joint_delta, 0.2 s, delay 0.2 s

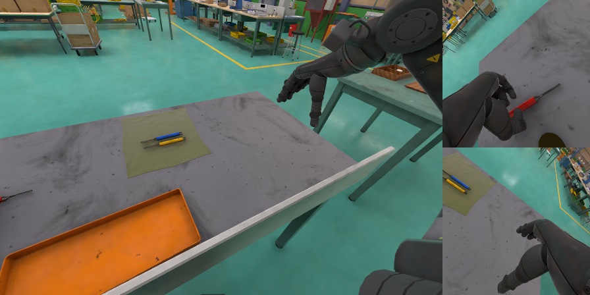R joints 124 80 -75 118 -90 94 -143, 410 -361 223, 0 0 -100, 100 0 0, 96, tips 15 -12 123, 21 106 124, 4 106 125, -13 107 122, -28 104 102. L joints 106 71 -99 99 -111 57 -140, 560 399 18, 0 0 -100, -100 -10 0, 10, tips 18 -29 106, 18 -65 108, 6 -43 74, -10 -40 66, -21 -39 60. Torso joints 190. Base. Camera 149 -35 428, 65 -32 -69, -39 -92 6

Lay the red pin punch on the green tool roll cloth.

L483505494508480484519493t500495500i500506500m500500500r500500500l500500500 B500500500
